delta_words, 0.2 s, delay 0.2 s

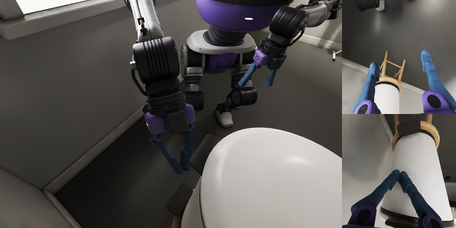R 34 317 144, 25 81 -53, 92 -3 39, 0. L 335 359 490, 0 100 0, 99 0 17, 100. Camera 1033, 3 74 67, 100 -4 0

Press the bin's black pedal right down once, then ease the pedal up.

R right 1 down 43 tipaway 0 L down 43
